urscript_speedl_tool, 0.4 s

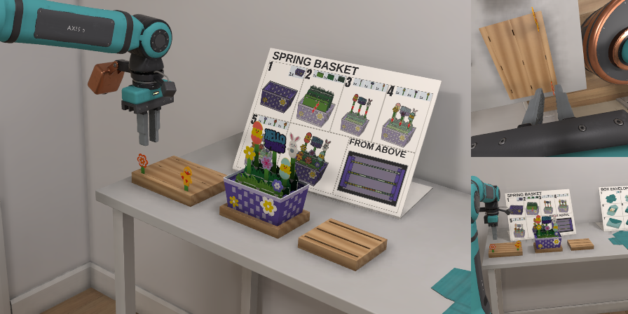R -170 620 1593, 1 100 -1, -64 0 -77, 20. Camera 735, 1 38 92, 100 -3 0

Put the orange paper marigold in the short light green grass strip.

speedl(in_tool([-0.025, 0.003, 0.084, 0.00, 0.00, 0.00]), a=5)
rq_move(209)
